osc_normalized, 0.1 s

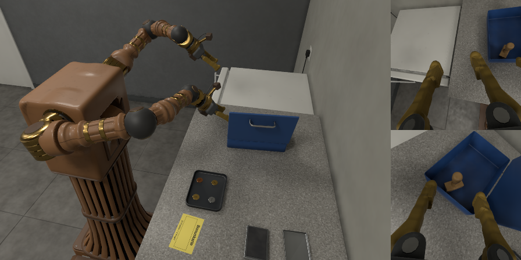R 555 192 134, 63 42 -65, 55 -83 0, 66. L 472 386 267, 70 24 -67, 32 -95 0, 50. Camera 655 -760 814, -18 76 -63, 97 23 -1

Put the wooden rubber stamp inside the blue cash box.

[-0.066, -0.032, 0.050, 0.000, 0.000, 0.000, -0.31, 0.000, 0.000, 0.000, 0.000, 0.000, 0.000, 0.00]
